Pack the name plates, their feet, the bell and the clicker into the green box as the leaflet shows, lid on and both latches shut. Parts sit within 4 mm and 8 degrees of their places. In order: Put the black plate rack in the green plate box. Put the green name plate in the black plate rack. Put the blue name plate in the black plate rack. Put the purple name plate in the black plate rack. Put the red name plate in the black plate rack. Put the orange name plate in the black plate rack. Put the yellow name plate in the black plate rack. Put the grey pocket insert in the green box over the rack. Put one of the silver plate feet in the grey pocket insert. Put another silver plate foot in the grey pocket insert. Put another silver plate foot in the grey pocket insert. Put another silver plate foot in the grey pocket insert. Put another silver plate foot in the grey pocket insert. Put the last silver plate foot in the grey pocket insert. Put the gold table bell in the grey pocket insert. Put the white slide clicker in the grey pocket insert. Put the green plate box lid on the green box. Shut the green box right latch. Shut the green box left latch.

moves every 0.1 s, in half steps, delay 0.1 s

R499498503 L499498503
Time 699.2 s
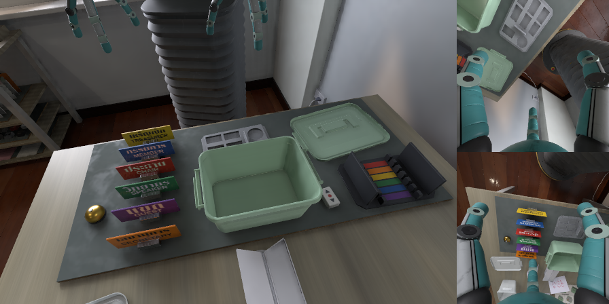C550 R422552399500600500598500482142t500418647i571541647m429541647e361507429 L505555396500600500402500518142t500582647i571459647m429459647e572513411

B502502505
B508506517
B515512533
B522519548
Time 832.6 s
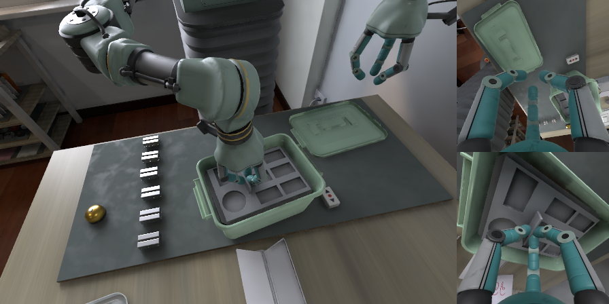C550 R503603324511599505593487535002t500488645i506505644m494505644e438540361 L574571368500600500536500407023t500520646i517490646m483490646e617530422

R497516503
R498514501
R499508503
hold
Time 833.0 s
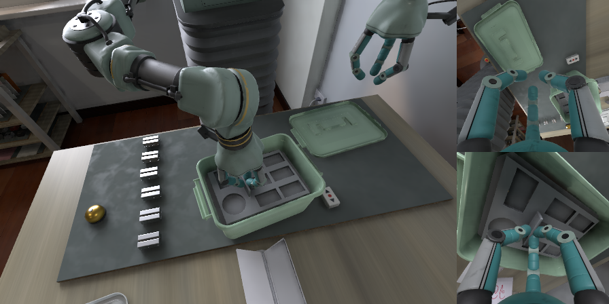C550 R503606324511599505593487535002t500488645i506505644m494505644e438542361 L574571368500600500536500407023t500520646i517490646m483490646e617530422

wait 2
R497498503
Rt500505497i496496497m504496497
Rt500497500i505501501m495501501
Rt500491501i511505502m488505502
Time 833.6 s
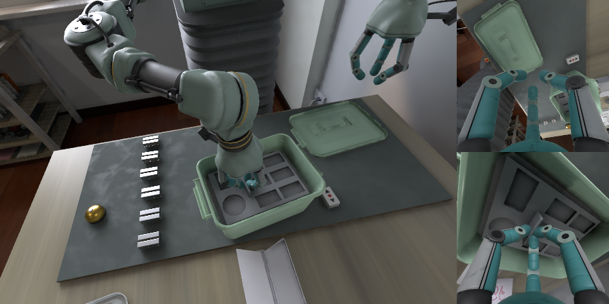C550 R503607324511599505593487535002t500488645i506505644m494505644e438543361 L574571368500600500536500407023t500520646i517490646m483490646e617530422

Rt500491501i512505502m488505502
Rt500493501i510505502m490505502
Ri505502501m496502501
Rt500499500i501501500
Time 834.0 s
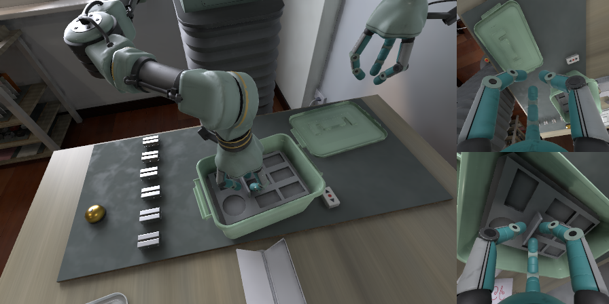C550 R503607324512599505593487535025t500479647i518510646m482510646e438543361 L574571368500600500536500407023t500520646i517490646m483490646e617530422

Rt500501500
Rt500501500
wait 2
R499488503t500491500i508504500m492504500
R500476500t500483500i515509500m485509500
R500454500t500482500i516509500m484509500
R498436501
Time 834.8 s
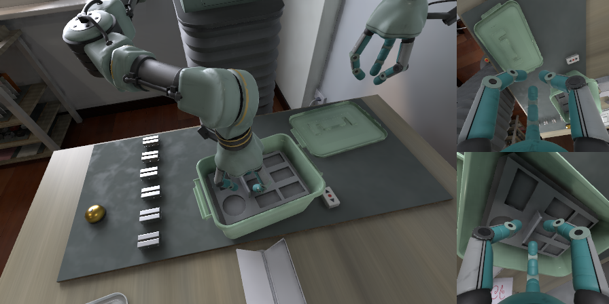C550 R503605324512599505593487535046t500468647i527515646m473515646e438542361 L574571368500600500536500407023t500520646i517490646m483490646e617530422

R490424507m495503500
R479424515500496500500
R466438525500484500500
R454456535498472501500
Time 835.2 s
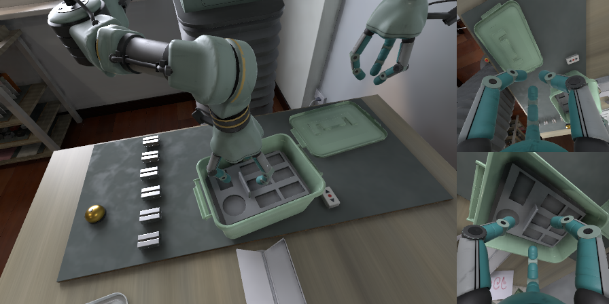C550 R501594325511599505593487536063t500460647i535520646m466520646e436536360 L574571368500600500536500407023t500520646i517490646m483490646e617530422

R439474546497460503500
R426486552495454504500
R417496557495450504500
R414502560495450504500
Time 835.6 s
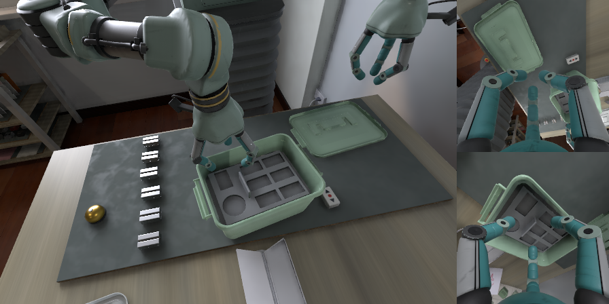C550 R492590331509599505583490554064t500460647i535520646m466520646e426532361 L574571368500600500536500407023t500520646i517490646m483490646e617530422

R413502558495450504500
R415500556495450506500
R415498556495450506500
R415498558497450505500
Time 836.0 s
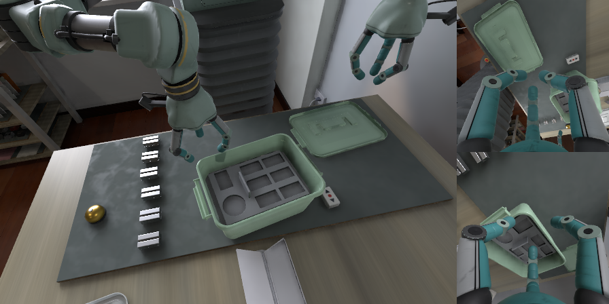C550 R478591340506600504565493575064t500460647i535520646m466520646e411530364 L574571368500600500536500407023t500520646i517490646m483490646e617530422

R412500561497450503500
R413500563497450503500
R413500563495450504500
R415502564495450504500
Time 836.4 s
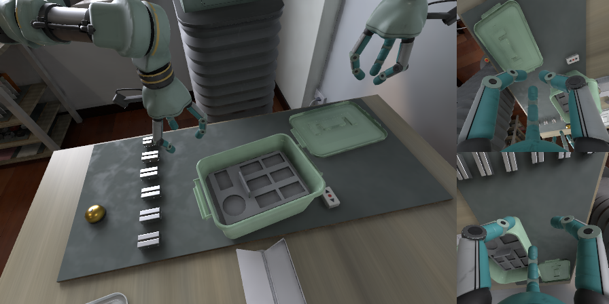C550 R464591348503600502543496590064t500460647i535520646m466520646e398528370 L574571368500600500536500407023t500520646i517490646m483490646e617530422

R416510566495450504500
R417520570497454503500
R415532577499458503500
R413544585499462503500
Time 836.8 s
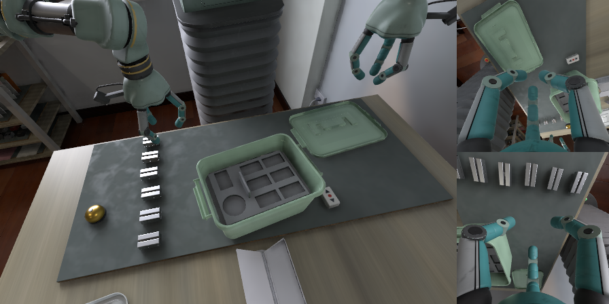C550 R451593358501600500517500599064t500460647i535520646m466520646e385527378 L574571368500600500536500407023t500520646i517490646m483490646e616530422

R416552593501464502500
R419558596501466502500
R424556593500468500500
R430556586500470500500
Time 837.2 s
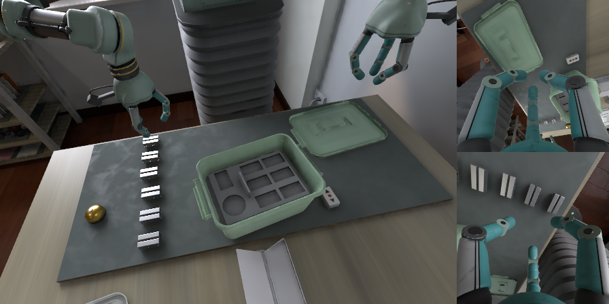C550 R437602372500600500497500600064t500460647i535520646m466520646e372530390 L574571368500600500536500407023t500520646i517490646m483490646e616530422

R443556572500474500500
R456558555500480500500
R471564536
R483564520
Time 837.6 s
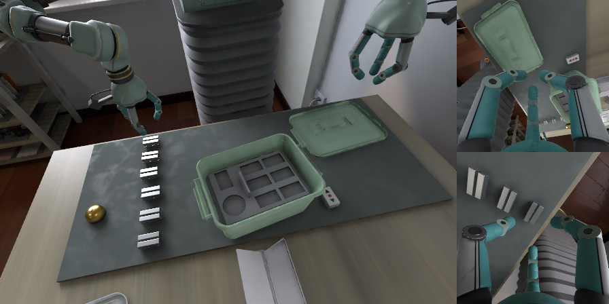C550 R428611383500600500484500599064t500460647i535520646m466520646e363533401 L574571368500600500536500407023t500520646i517490646m483490646e616530422

R493556511
R497542505
R501524504
hold
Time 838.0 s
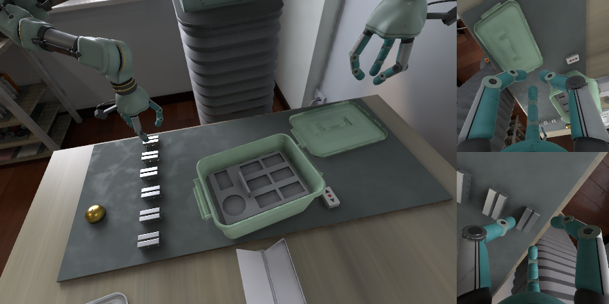C550 R426620384500600500482500598064t500460647i535520646m466520646e363537403 L574571368500600500536500407023t500520646i517490646m483490646e616530421

R501502504
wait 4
R502498499
hold
hold
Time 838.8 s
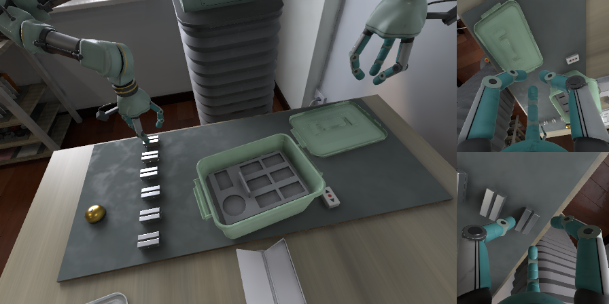C550 R426621384500600500482500598064t500460647i535520646m466520646e363537402 L574571368500600500536500407023t500520646i517490646m483490646e616530421

R503496501
hold
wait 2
R499506503
R499516504
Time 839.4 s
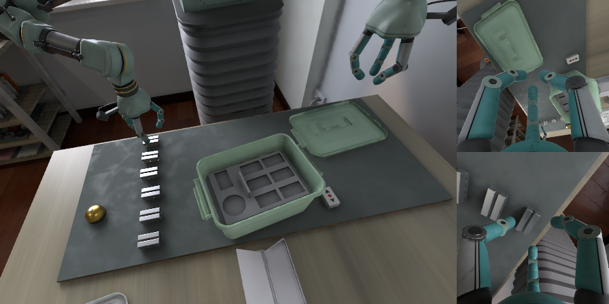C550 R427621384500600500482500598064t500460647i535520646m466520646e363537402 L574571368500600500536500407023t500520646i517490646m483490646e616530421

R499526504
R499528504
R499528504
R499522503
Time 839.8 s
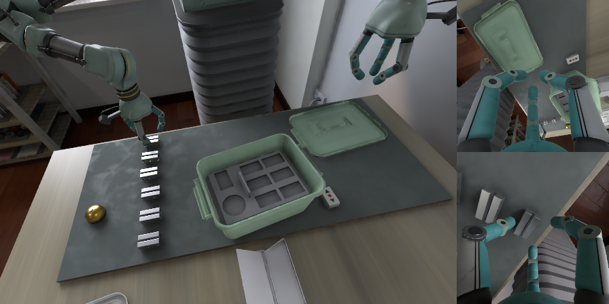C550 R426625384500600500483500598064t500460647i535520646m466520646e364539402 L574571368500600500536500407023t500520646i517490646m483490646e616530421

R499514503
hold
R501502502
hold
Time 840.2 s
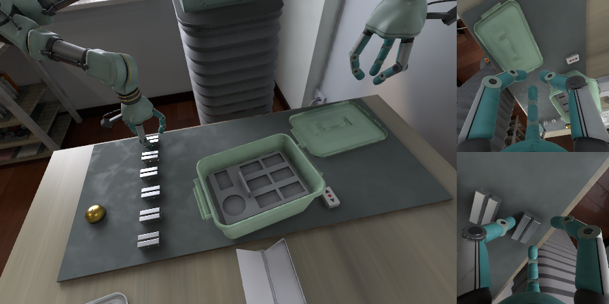C550 R426628384500600500482500598064t500460647i535520646m466520646e364540401 L574571368500600500536500407023t500520646i517490646m483490646e616530421

hold
hold
Rt500508500i496498502m504498502
hold
hold
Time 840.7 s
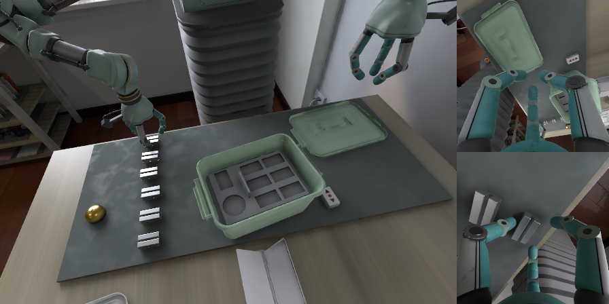C550 R426628384500600500482500598060t500463647i534520647m467519647e364540401 L574571368500600500536500407023t500520646i517490646m483490646e616530421

Rt500503500i496498501m504498501
Ri495497501m505497501
Ri495497501m505497501
Ri494497500m506496500
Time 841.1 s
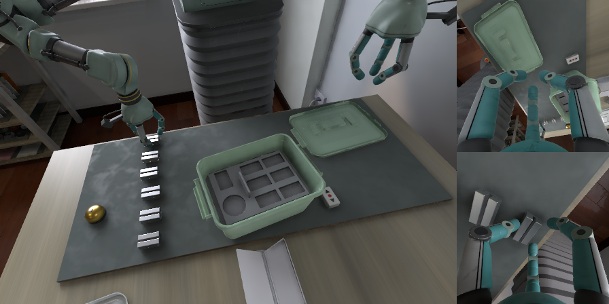C550 R426628384500600500482500598049t500468647i529517649m472516649e364540401 L574571368500600500536500407023t500520646i517490646m483490646e616530421

Ri493496499m507496499
Ri493496499m507496499
Ri493496499m507496499
Ri494496499m507496499
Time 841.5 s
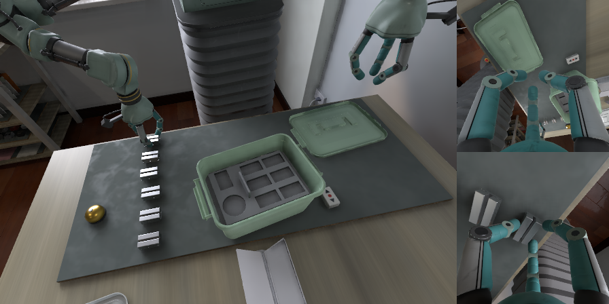C550 R426628384500600500482500598038t500468647i522513648m479512648e364540401 L574571368500600500536500407023t500520646i517490646m483490646e616530421

Ri494496499m507496499
Ri494496499m505497499
Ri493496498m507496497
R501492502t500501499i493495497m507495496
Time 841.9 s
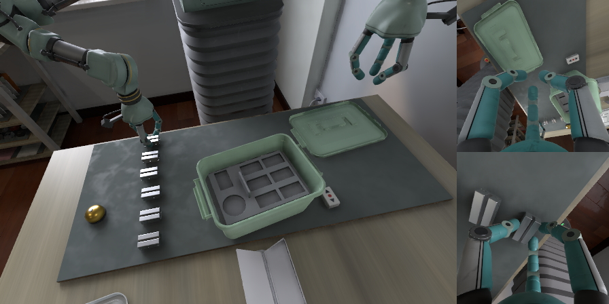C550 R426628384500600500482500598029t500467647i515509648m485509648e364540401 L574571368500600500536500407023t500520646i517490646m483490646e616530421

R501482502t500502499i493494497
R501468502t500504498i495495497m503495497
R503450501t500506498i498496498m500497499
R504434501t500509498i502498499m496498501
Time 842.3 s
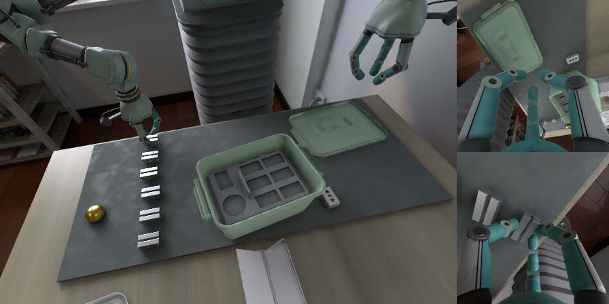C550 R426625384500600500483500598022t500466647i510506646m490506645e364540402 L574571368500600500536500407023t500520646i517490646m483490646e616530421

R510422499
R519412494
R531400491e513464473
R543390484
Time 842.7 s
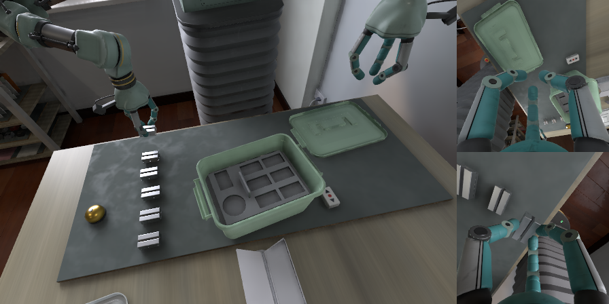C550 R428614384501600500483500598024t500467647i511508645m488507646e363536403 L574571368500600500536500407023t500520646i517490646m483490646e616530421

R556388478
R573396471503498501500
R591416461503496501500
R607444454504494501500
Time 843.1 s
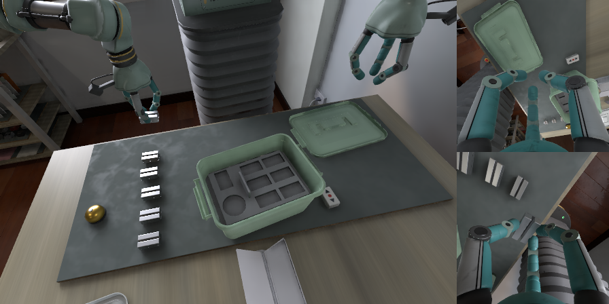C550 R437597380500600500482500598024t500468647i511508645m488507646e367529396 L574571368500600500536500407023t500520646i517490646m483490646e616531421

R621466450504492501500
R628482448504492501500
R629490450504492501500
R627492450504492501500
